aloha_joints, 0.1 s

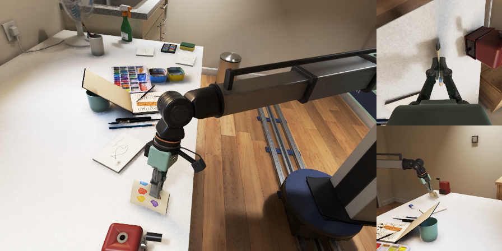R joints -25 86 221 229 15 -72 42, 904 455 61, 13 33 -94, 33 88 35, 1. Torso joints 593. Camera 844 788 564, -1 -77 -63, -99 -7 9
[-0.431, 1.506, 0.221, 0.229, 0.264, -1.252, 0.740, 0.02, 0.593]

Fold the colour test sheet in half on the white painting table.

[-0.389, 1.472, 0.204, 0.212, 0.456, -1.103, 0.617, 0.00, 0.593]
